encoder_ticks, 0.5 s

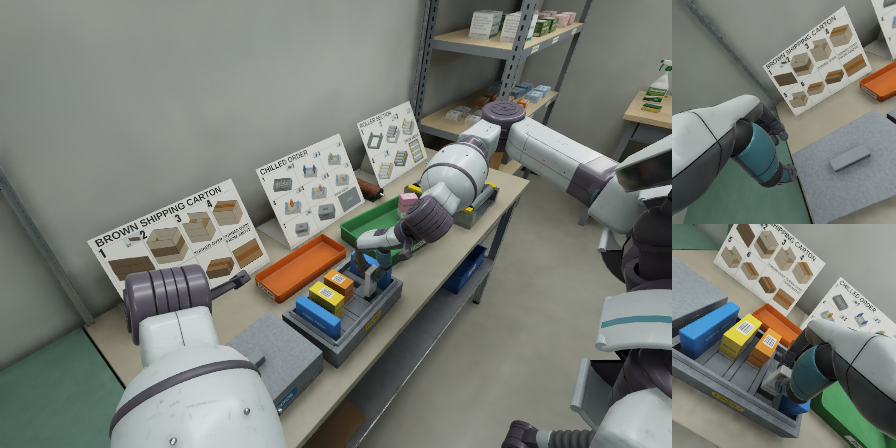R joints 123 33 -103 128 51 -84 99, 612 16 991, 2 -1 -100, 100 3 2, 11, tips 22 41 153, 29 73 155, 6 73 154. L joints 108 79 -69 105 78 -69 23, 709 499 1125, 0 0 -100, -100 5 0, 48, tips 21 -24 153, 30 -92 155, 6 -92 155. Torso joints 448. Base. Camera 271 635 1671, 48 -65 -59, -80 -60 1
3452,2422,877,3501,2627,1097,3170,11,22,41,153,29,73,155,6,73,154,3278,2952,1266,3239,2934,1263,2311,48,21,-24,153,30,-92,155,6,-92,155,448,0,0,2048

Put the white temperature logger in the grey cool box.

3435,2421,865,3510,2591,1085,3195,0,26,75,138,29,50,145,7,61,149,3279,2952,1266,3239,2934,1262,2311,48,21,-24,153,29,-92,155,6,-92,154,448,0,0,2048
